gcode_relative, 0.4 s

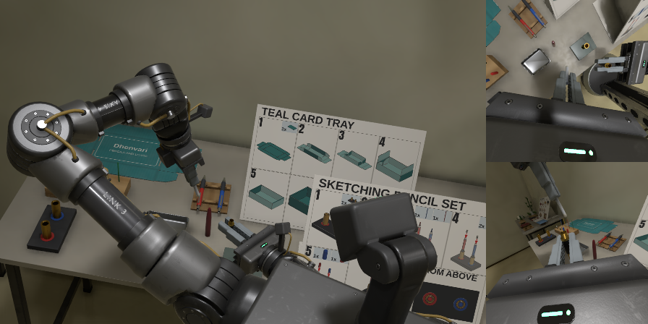R 372 374 925, 31 95 0, 95 -31 -1, 10. L 390 474 1001, 22 -20 -95, -54 -84 5, 6. Base. Camera -541 -9 1950, 71 28 -65, 43 -90 9

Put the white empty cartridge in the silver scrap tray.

T1 G91 G1 X0.0 Y0.0 Z0.0 A0.0 B0.0 C0.0 S6.4
T2 G91 G1 X9.8 Y36.5 Z-46.9 A-5.8 B-8.3 C-4.7 S5.4
